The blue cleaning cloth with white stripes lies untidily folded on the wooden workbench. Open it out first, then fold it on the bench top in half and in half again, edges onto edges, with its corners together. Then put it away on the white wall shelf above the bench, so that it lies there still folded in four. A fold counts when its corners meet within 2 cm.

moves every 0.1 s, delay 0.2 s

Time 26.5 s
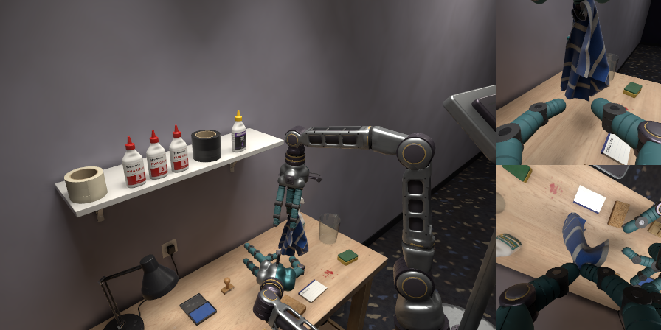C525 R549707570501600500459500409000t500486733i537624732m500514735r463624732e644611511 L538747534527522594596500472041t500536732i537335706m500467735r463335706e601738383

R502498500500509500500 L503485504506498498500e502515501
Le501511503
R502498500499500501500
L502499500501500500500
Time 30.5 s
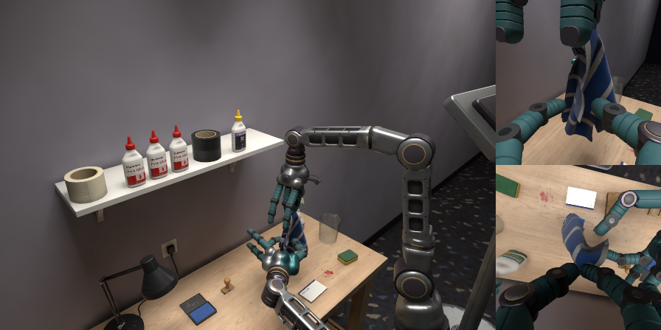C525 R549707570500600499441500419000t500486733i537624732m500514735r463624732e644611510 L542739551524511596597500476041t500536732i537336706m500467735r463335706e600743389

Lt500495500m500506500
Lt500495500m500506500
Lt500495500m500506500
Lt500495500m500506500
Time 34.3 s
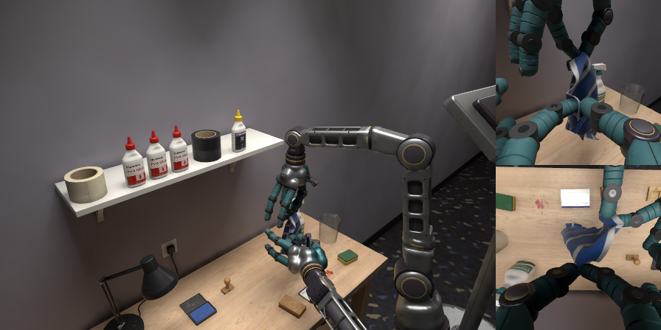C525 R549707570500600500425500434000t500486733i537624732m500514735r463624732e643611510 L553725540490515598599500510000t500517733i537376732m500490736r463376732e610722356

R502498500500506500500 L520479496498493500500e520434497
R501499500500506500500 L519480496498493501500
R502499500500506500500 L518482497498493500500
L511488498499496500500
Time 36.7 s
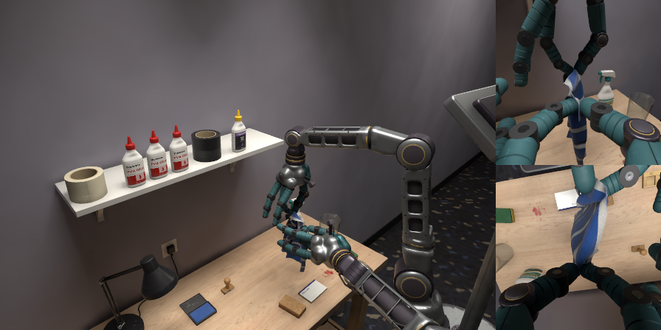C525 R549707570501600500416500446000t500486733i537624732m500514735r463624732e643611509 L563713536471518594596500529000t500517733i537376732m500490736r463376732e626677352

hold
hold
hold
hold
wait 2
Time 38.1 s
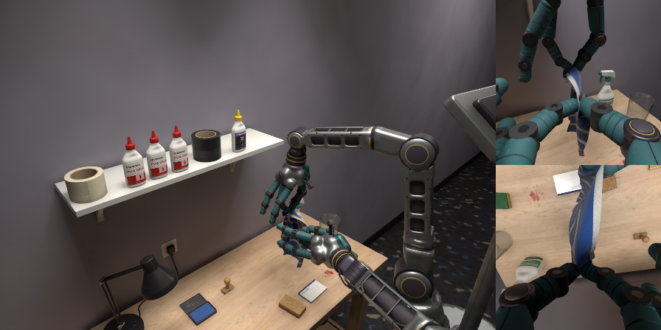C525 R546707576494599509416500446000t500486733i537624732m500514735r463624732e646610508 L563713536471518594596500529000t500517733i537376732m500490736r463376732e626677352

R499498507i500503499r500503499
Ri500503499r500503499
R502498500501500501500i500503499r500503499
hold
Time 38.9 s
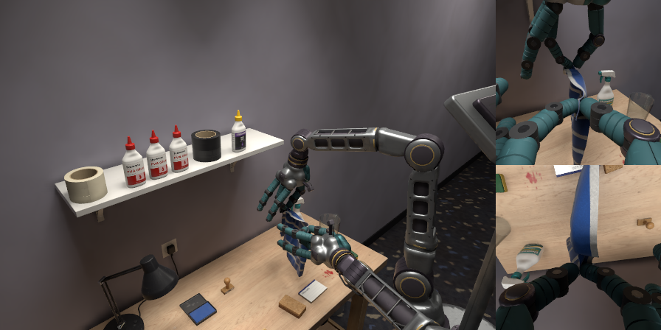C525 R544708581489598517416500446000t500486733i537630730m500514735r463630730e648610505 L563713536471518594596500529000t500517733i537376732m500490736r463376732e626677352

hold
hold
hold
hold
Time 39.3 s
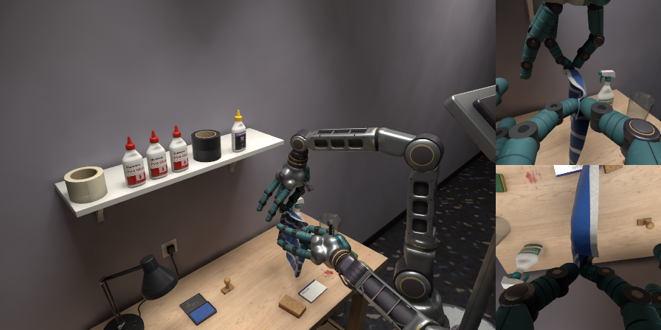C525 R544708581489598517416500446000t500486733i537630729m500514735r463630729e648610505 L563713536471518594596500529000t500517733i537376732m500490736r463376732e626677352

Ri500501499r500501499
hold
hold
hold
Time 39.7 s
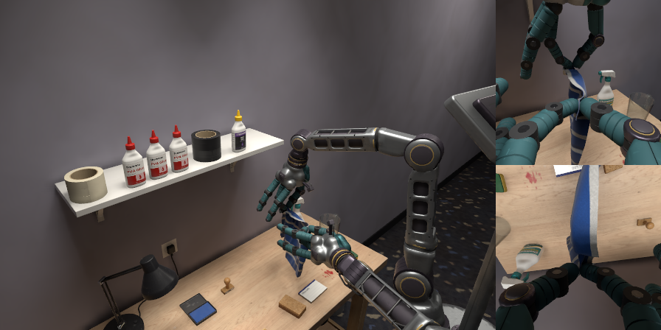C525 R544708581489598517416500446000t500486733i537630729m500514735r463630729e648610505 L563713536471518594596500529000t500517733i537376732m500490736r463376732e626677352

hold
hold
hold
hold
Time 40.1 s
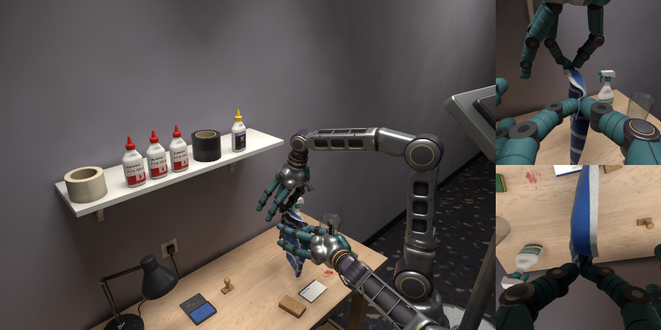C525 R544708581489598517416500446000t500486733i537631729m500514735r463631729e648610505 L563713536471518594596500529000t500517733i537376732m500490736r463376732e626677352

hold
hold
hold
hold
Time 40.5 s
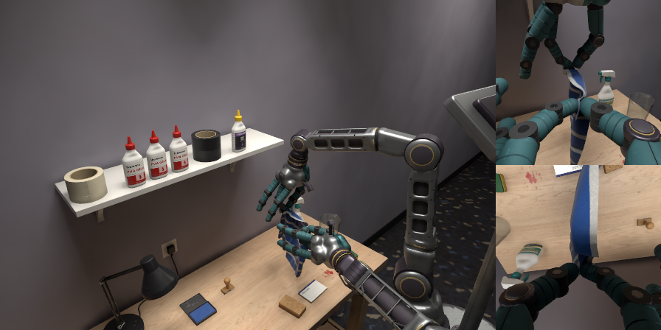C525 R544708581489598517416500446000t500486733i537631729m500514735r463631729e648610505 L563713536471518594596500529000t500517733i537376732m500490736r463376732e626677352

hold
hold
hold
R485504499502498505500 L492501499496496499500
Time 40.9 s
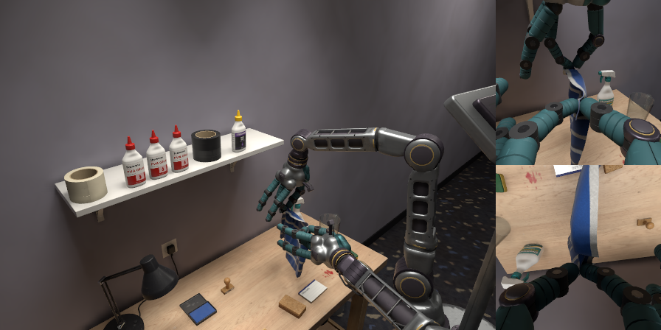C525 R544708581489598517416500446000t500486733i537631729m500514735r463631729e648610505 L563713536471518594596500529000t500517733i537376732m500490736r463376732e626677352

R468509498504497510500t500509496i500498501m500487495r500498501 L482502497491492498500
R461512497505497511500i500496502r500496502 L478501497489491498500
R461511497506496512500t500510496i500495503r500495503 L477501496488490498500
R460511496506496513500i500495502r500495502 L476502495488490498500
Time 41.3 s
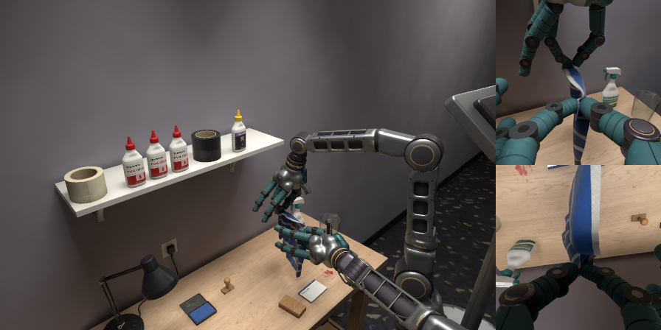C525 R537710581483597519417496444000t500486733i537631729m500514735r463631729e647610506 L559715536467523592594500534000t500517733i537376732m500490736r463376732e629667356

R461510496506496514500i500497502r500497502 L477500496487490498500
R461510497505496513500i500498501r500498501 L476501497487489497500
R461511498504496511500 L476500498487489498500
R460511500503496510500 L473502499488489498500
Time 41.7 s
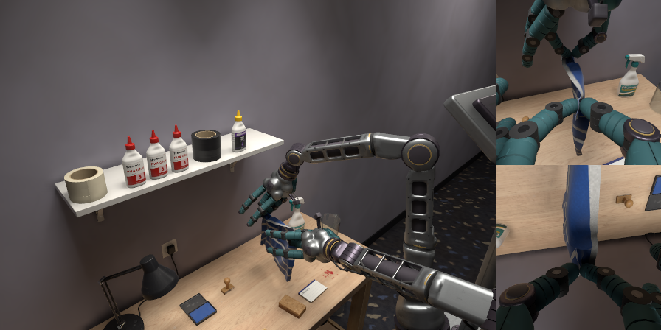C525 R519716580467591526421488440000t500486733i537625731m500514735r463625731e645610507 L548717534458538583590503544000t500517733i537376732m500490736r463376732e638646372

R459511500502496508500i500499500r500499500 L470503500489489497500
R459511501501496508500m500486494 L468504502490489497500e515480566
R459511501501496508500 L468505503489489497500e511486566
R460511502501497508500 L469506503489489497500e509492567
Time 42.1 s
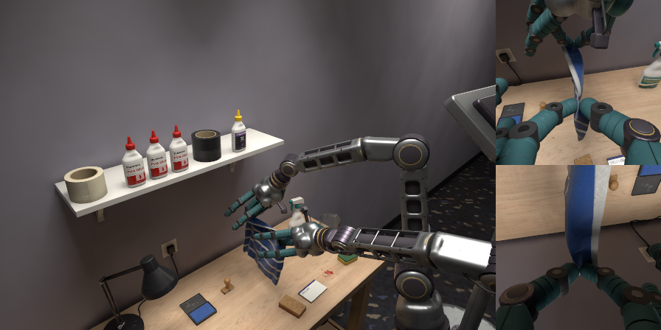C525 R502721580455585527425481436000t500487733i537625732m500514735r463625732e638612511 L535720533451552570584505554000t500517733i537376732m500490736r463376732e646633394

R460511501501497507500 L469504504490490498500e507497567
R460511501502496507500 L469505504490490498500e504503566
R462509501502496507500 L471505504490490498500e500508561
R477506501501498506500 L483503503493493500500
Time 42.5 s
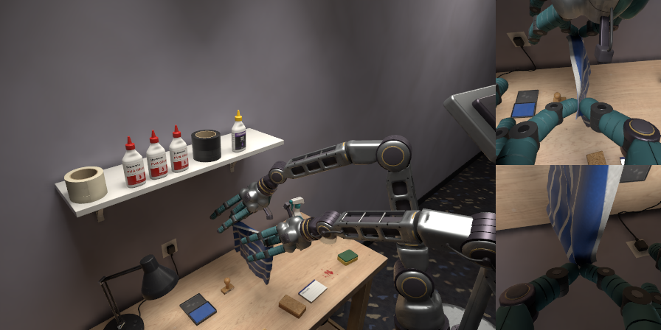C525 R484727580447581526430475433000t500487733i537624732m500514735r463624732e626615516 L521723534448564557577508563000t500517733i537376732m500490736r463376732e647631415

R492500500 L495500501497496502500
hold
hold
hold
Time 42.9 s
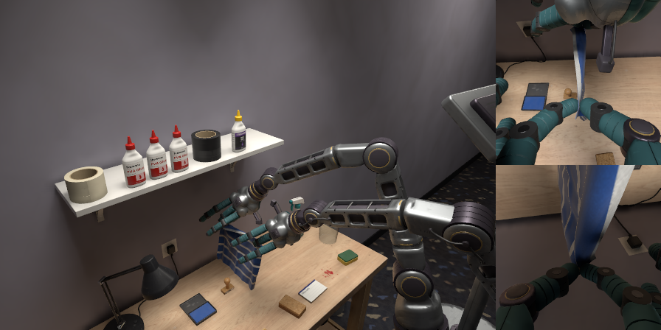C525 R473731581442578525433472431000t500487733i537624732m500514735r463624732e619618518 L512726535446570546572511568000t500517733i537376732m500490736r463376732e647633430

hold
L500501500
L500500500
hold
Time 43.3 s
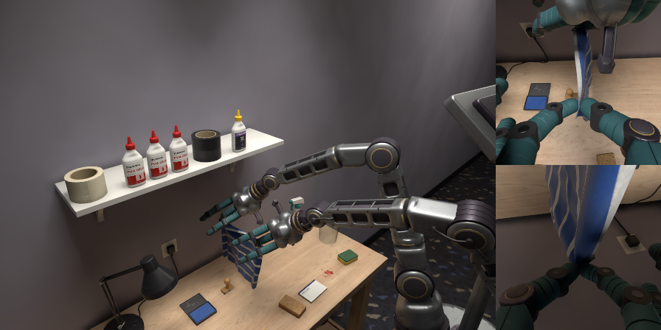C525 R473730581441577525434472431000t500487733i537624732m500514735r463624732e619618518 L512725535444569546572512569000t500517733i537376732m500490736r463376732e648632431

hold
R502498500
hold
hold
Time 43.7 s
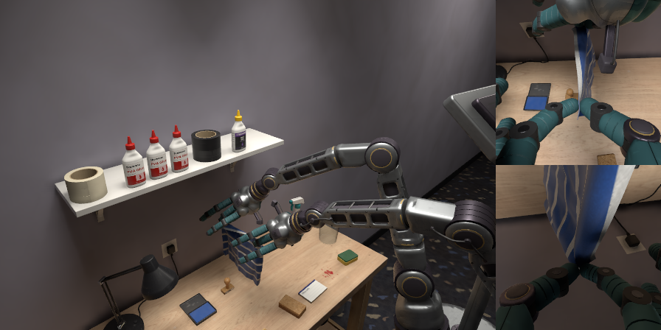C525 R473730581441577525434472431000t500487733i537624732m500514735r463624732e619618518 L512726535444569545571513569000t500517733i537376732m500490736r463376732e647633431

hold
hold
hold
hold
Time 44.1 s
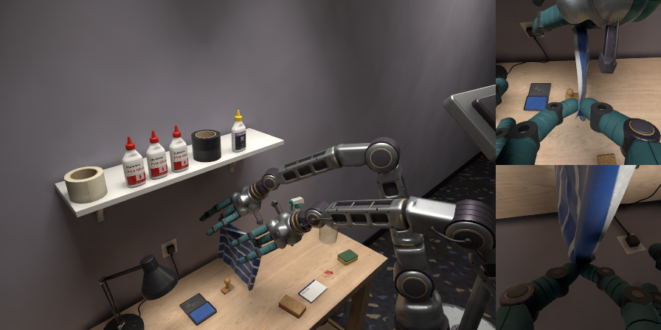C525 R473730581441577525434472431000t500487733i537624732m500514735r463624732e619618518 L512726535444569545571513569000t500517733i537376732m500490736r463376732e647633431

hold
hold
hold
hold
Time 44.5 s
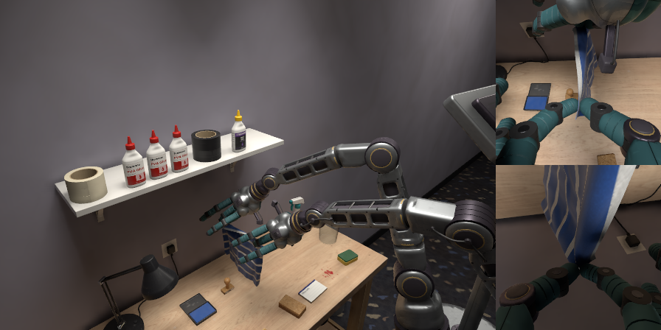C525 R473730581441577525434472431000t500487733i537624732m500514735r463624732e619618518 L512726535444569545571513569000t500517733i537376732m500490736r463376732e647633431

hold
hold
hold
hold
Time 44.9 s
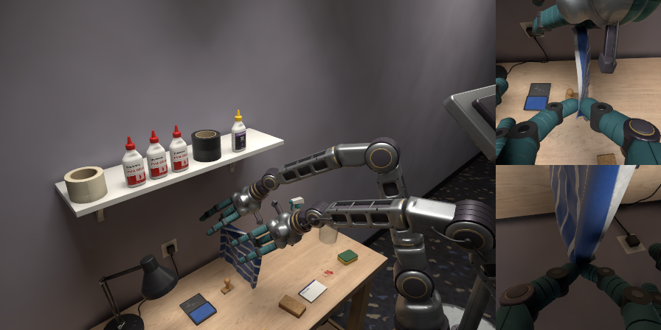C525 R473730581441577525434472431000t500487733i537624732m500514735r463624732e619618518 L512726535444569545571513569000t500517733i537376732m500490736r463376732e647633431

hold
hold
hold
hold
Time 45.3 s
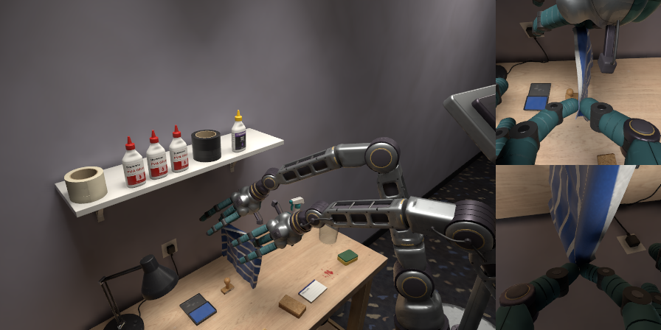C525 R473730581441577525434472431000t500487733i537624732m500514735r463624732e619618518 L512726535444569545571513569000t500517733i537376732m500490736r463376732e647633431

Le492505496
Le488507490
L501499498e486509488
Le485509487
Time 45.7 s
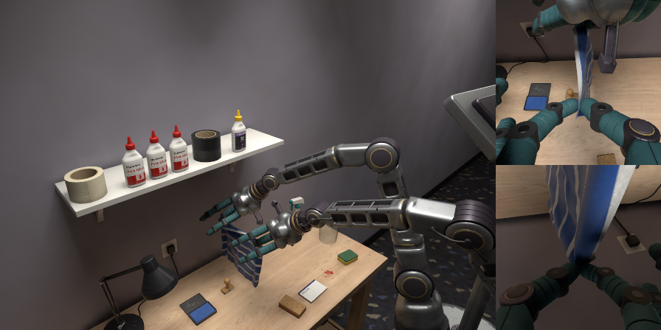C525 R473730581441577525434472431000t500487733i537624732m500514735r463624732e619618518 L512726535444569545572513569000t500517733i537376732m500490736r463376732e647633430

Le484510486
L502497500e484511485
Le483513485
Le482513484
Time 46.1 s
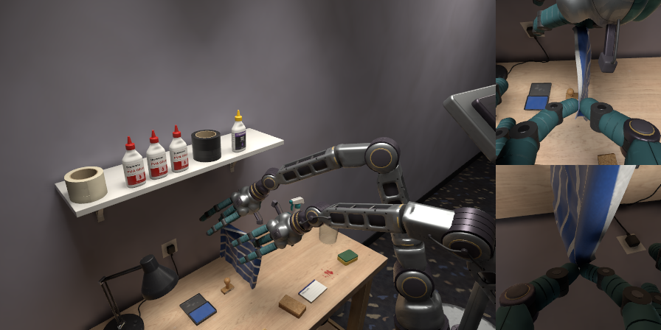C525 R473730581441577525434472431000t500487733i537624732m500514735r463624732e619618518 L512726535444569545571513569000t500517733i537376732m500490736r463376732e643635424

Le481514484
Le481516484
Le480518484
Le479519483
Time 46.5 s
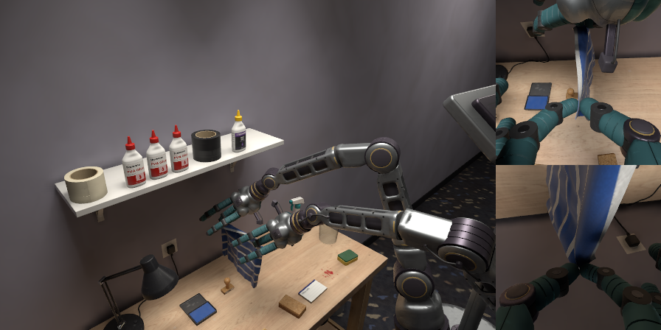C525 R473730581441577525434472431000t500487733i537624732m500514735r463624732e619618518 L512726535444569545571513569000t500517733i537376732m500490736r463376732e638638418

Le479520484
Le478522484
Le478525484
Le477527484
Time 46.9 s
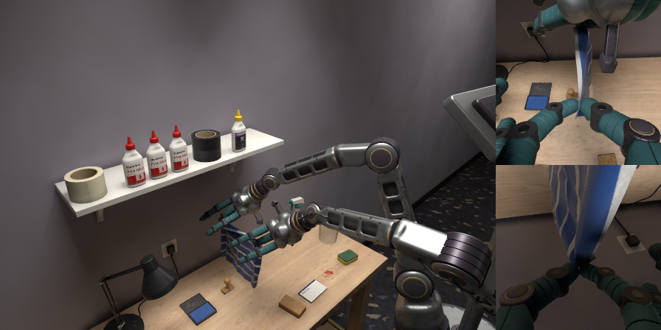C525 R473730581441577525434472431000t500487733i537624732m500514735r463624732e619618518 L512726535444570545571513569000t500517733i537376732m500490736r463376732e631644410

R502500500 L502501500e478527487
R502510501500500499500 L507510505500500498500e484520498
R503522503499500498500 L514522510499500497500e490513509
R504530506499500497500 L518529515498501497500e493508515
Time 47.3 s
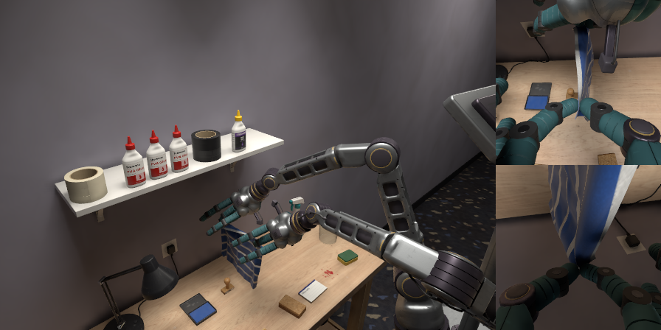C525 R473730581441577525434472431000t500487733i537624732m500514735r463624732e619618518 L512726535444570545571513569000t500517733i537376732m500490736r463376732e624653403

R507530507499500497500 L518530515498501498500e494506516
R510528507500500498500 L519528515498500498500e495505518
R513529508500501497500 L521530515498499498500e496506521
R515529511500501497500 L524530518498500499500e497505524
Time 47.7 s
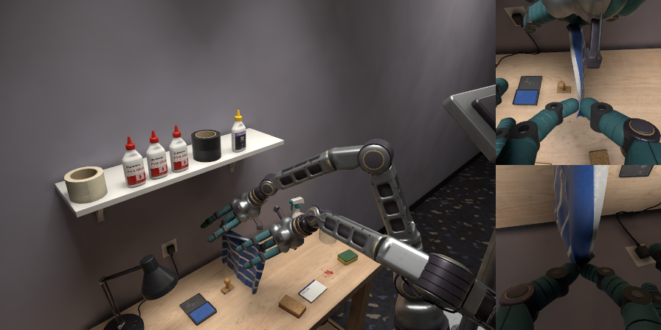C525 R474742583444579524433473431000t500487733i537624732m500514735r463624732e614620520 L518737540447573544572512568000t500517733i537376732m500490736r463376732e621656407

R517529515500501496500 L526530520497500499500e498504526
R520529518499500495500 L526529521497500499500e499503528
R521527518499500495500 L526528521e499504529
R523528519499501495500 L527529521498500499500e499506529
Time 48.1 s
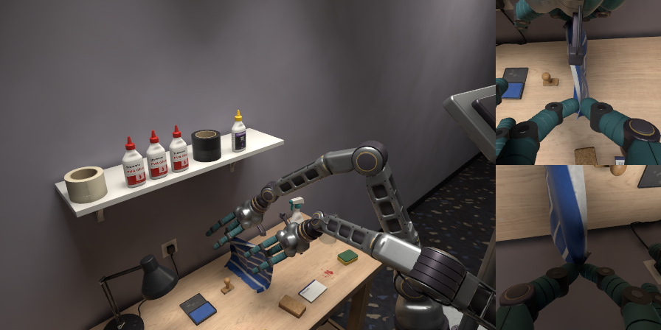C525 R480755587448582524431477432000t500487733i537624732m500514735r463624732e610623523 L526751547448575541572512568000t500517733i537376732m500490736r463376732e621657415

R523527519499501495500 L527529520497499499500e499508530
R522527519499500495500 L527529521e499509531
R522527519499500494500 L526529521498500499500e499510532
R522526520498501494500 L526527521497500499500e499511531
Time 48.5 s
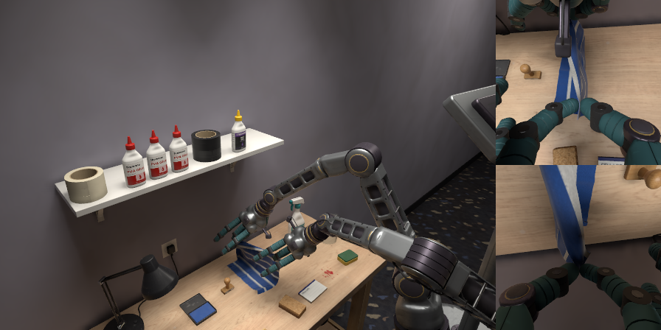C525 R489768595455586523429481432000t500487733i537624732m500514735r463624732e606626527 L536764556449577538572513568000t500517733i537376732m500490736r463376732e622658426

R523525520498501495500 L525525520e499512531
R523522520498501495500 L525524520498500499500e500512531
R522519520498500494500 L524523519498500499500e500514529
R522517519497500494500 L524523518497500499500e493523524
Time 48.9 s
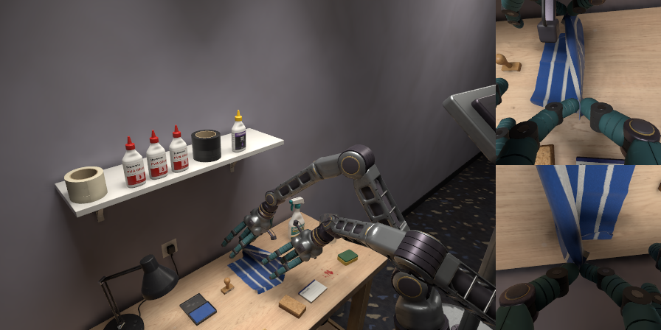C525 R498780603462590520428484433000t500487733i537624732m500514735r463624732e602631532 L546777565450579535571515568000t500517733i537376732m500490736r463376732e622660437

R522517520497501494500 L523523518497499500500e486533518
R522517520497501495500 L522523518498499500500e482539516
R521516520498500495500 L522523518498500499500e487535518
R519515517498500495500 L518520515e490530516
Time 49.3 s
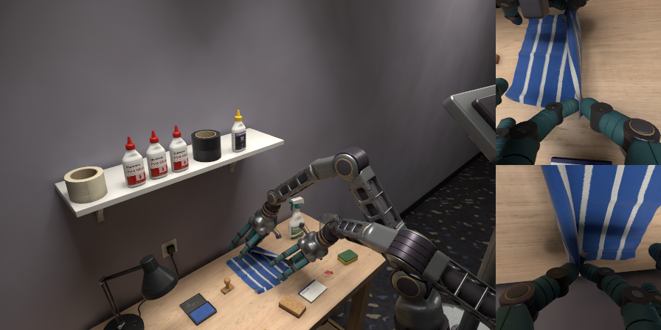C525 R507789612470594516426488433000t500487733i537624732m500514735r463624732e598636538 L556787573450581531571517568000t500517733i537376732m500490736r463376732e620668446

R515512513498500496500 L515516512499500500500e492527513
R513512511499501496500e493515515 L512515509499500500500e494525513
R511511509499501497500e494514514 L512514508e495524513
R508507506 L508508506500500500500e496517509
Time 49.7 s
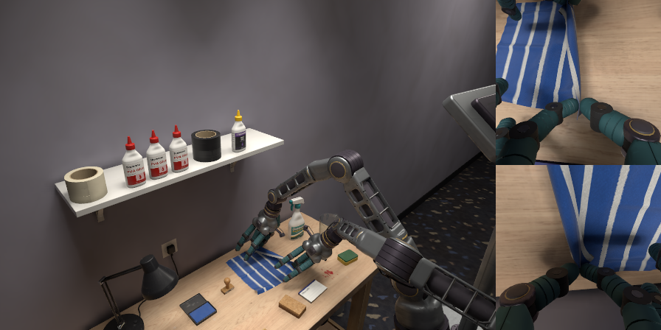C525 R515796619476596512426490434000t500487733i537624732m500514735r463624732e596641544 L563796579451582528571519568000t500517733i537376732m500490736r463376732e616680452

Le498509505
hold
R501497498
hold
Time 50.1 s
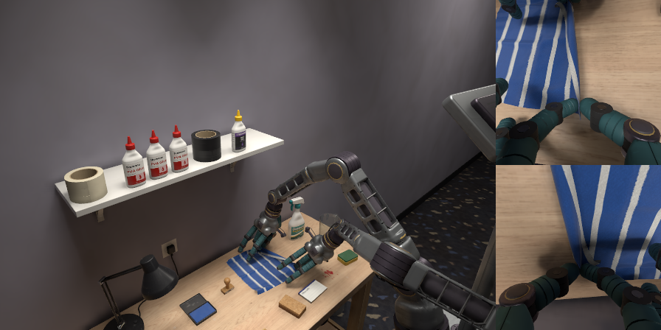C525 R517800622479597511425491434000t500487733i537624732m500514735r463624732e595643547 L565800582451583527570519568000t500517733i537376732m500490736r463376732e615685455

hold
L502498499
R500498500 L503496499
hold
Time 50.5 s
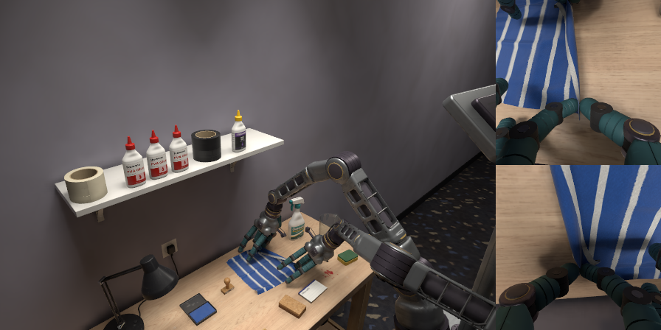C525 R517799621479597512425492434000t500487733i537624732m500514735r463624732e595643547 L566800582451583527571519568000t500517733i537376732m500490736r463376732e614685454

hold
hold
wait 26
R497490497 L495488495
R493483495500500499500 L488478490
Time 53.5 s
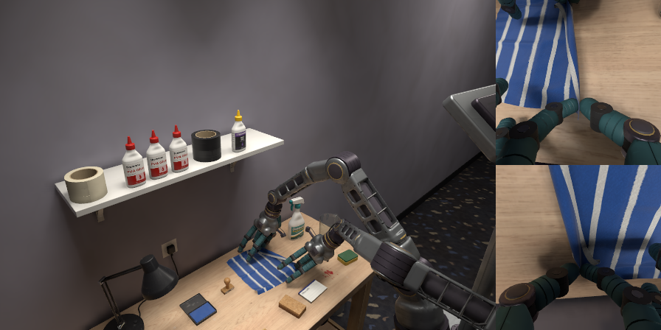C525 R517799621479597512425492434000t500487733i537624732m500514735r463624732e595643547 L566800582451583527571519568000t500517733i537376732m500490736r463376732e615684454

R489479492 L483472486500500499500
R488481491499501499500 L481474485e495499485
R485483491499501499500 L478477484e493502482
R482483490498501498500 L473478481500500499500
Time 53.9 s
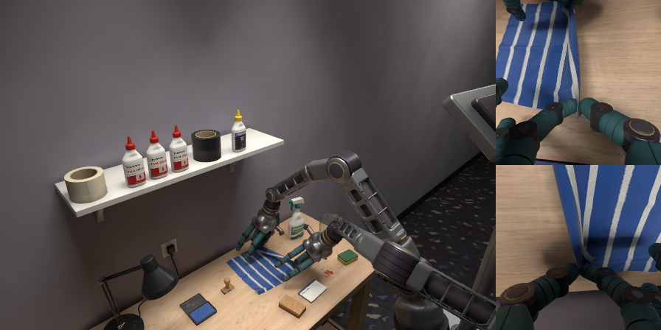C525 R514794620480597512425492434000t500487733i537624732m500514735r463624732e595642545 L561793578451583528571519568000t500517733i537376732m500490736r463376732e614681450

R479484487498501498500 L470477479
R479486487499501498500 L470480477500500498500
R478491486499501499500 L470487477
R478496486499501499500 L469495477e491512484
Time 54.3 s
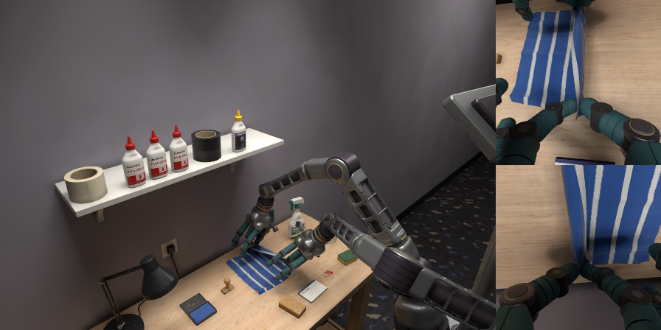C525 R507788615482598510424493436000t500487733i537624732m500514735r463624732e593642542 L550784571453584528571518568000t500517733i537376732m500490736r463376732e612680441

R479503486499501499500 L469505478501500500500
R479508487499501499500 L470511479
R481511488499501499500 L471513479501500500500
R482510489 L473513479
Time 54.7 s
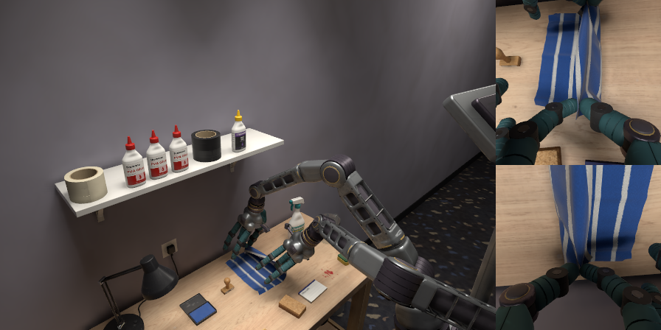C525 R497787609485599508422493437000t500487733i537624732m500514735r463624732e587645541 L537782561455585528572516568000t500517733i537376732m500490736r463376732e608683432

R485510490 L477515481500499500500e492520494
R489510492500500501500 L481515484
R492510494 L486514489
R492508495500500501500 L489514491
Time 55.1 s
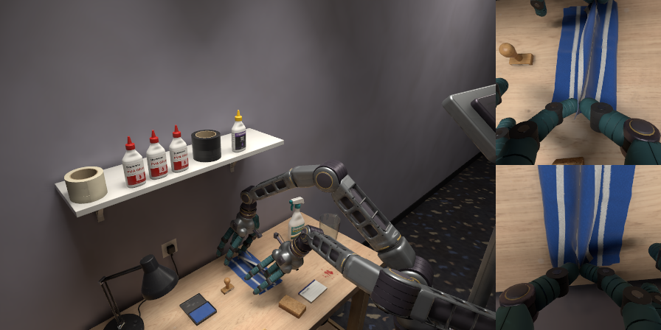C525 R489792604487599507422494438000t500487733i537624732m500514735r463624732e581650541 L525789553456585529572515568000t500517733i537376732m500490736r463376732e605689427

R493509495 L490514491
R494509495 L490513491
R497505497 L494508494
hold
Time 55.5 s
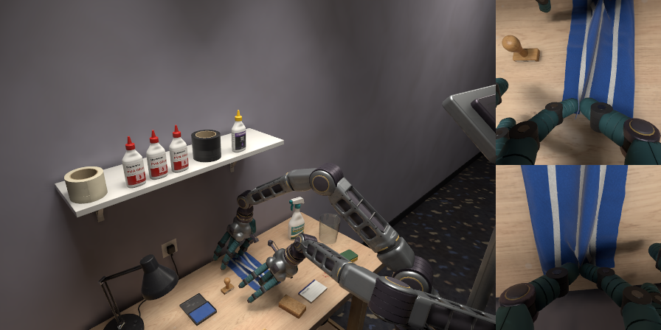C525 R485797602487599507422494438000t500487733i537624732m500514735r463624732e578653541 L519796549456585529572515568000t500517733i537376732m500490736r463376732e603693425

hold
hold
hold
hold
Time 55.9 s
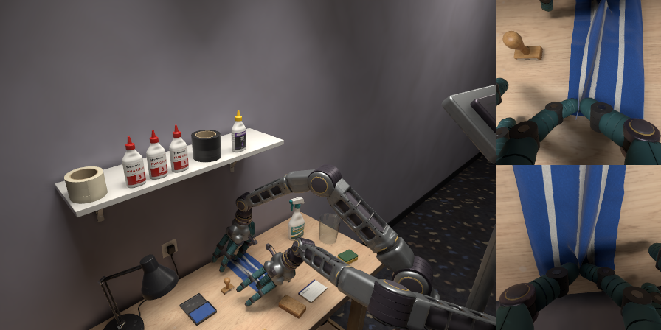C525 R484799601486599507422494438000t500487733i537624732m500514735r463624732e577654541 L517798547455585529572515568000t500517733i537376732m500490736r463376732e603695424

hold
R502498501
hold
hold
hold
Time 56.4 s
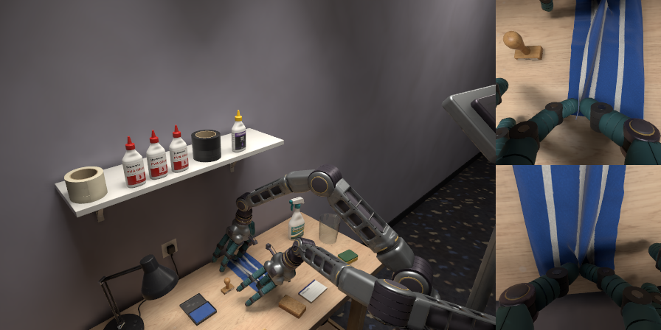C525 R484799601486599507422494438000t500487733i537624732m500514735r463624732e577654541 L517798547455585529572515568000t500517733i537376732m500490736r463376732e603695425

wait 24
R498500499 L502500501
R495501499 L502502502
R496501499 L502502502
hold
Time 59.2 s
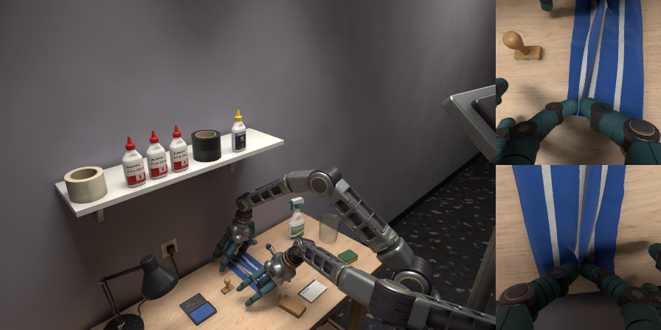C525 R484799601486599507422494438000t500487733i537624732m500514735r463624732e577655541 L517799548455585529572515568000t500517733i537376732m500490736r463376732e603695425

hold
hold
hold
hold
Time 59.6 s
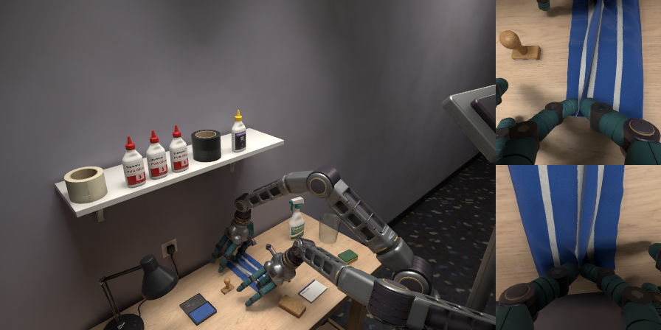C525 R483800601486599507422494438000t500487733i537624732m500514735r463624732e576656541 L517800548455585529572515568000t500517733i537376732m500490736r463376732e603695426

Rt500508496i500502499m500488495r500502499 Lt500491497i500498499m500514494r500498499
Rt500501498i500516492m500495497r500516492 Lt500498498i500484492m500504496r500484492
Rt500491499i500527485m500506499r500527485 Lt500507499i500473485m500491498r500473485
Rt500486499i500531481m500511499r500531481 Lt500511499i500466478m500485498r500466478
Rt500485500i500525483m500513500r500525483 Lt500512500m500484500
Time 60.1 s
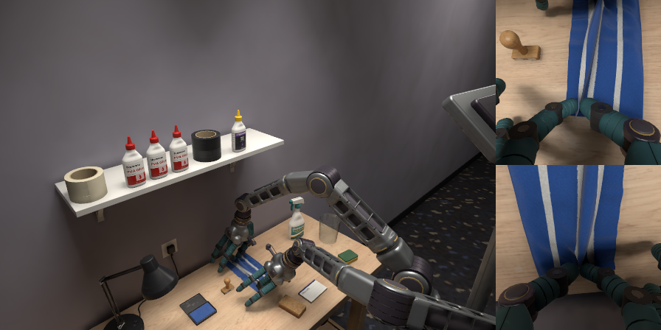C525 R483800601486599507422494438000t500486732i537632728m500514735r463632728e576656541 L517800548455585529572515568000t500517732i537368728m500489736r463368728e603695426

Rt500491500i500516488m500508500r500516488 Lt500508500i500485488m500490501r500485488
Lt500503500i500493494m500497500r500493494
hold
Ri500502498m500499500r500502498
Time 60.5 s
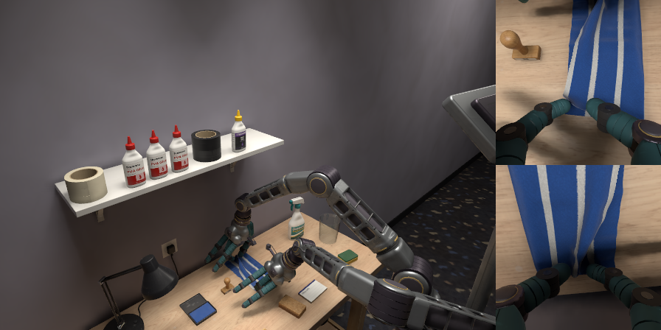C525 R483800601486599507422494438025t500472732i537663708m500526734r463663708e576656541 L517800548455585528572515568026t500528732i537338709m500474735r463338709e603695426

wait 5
L502497500
hold
R502497500
hold
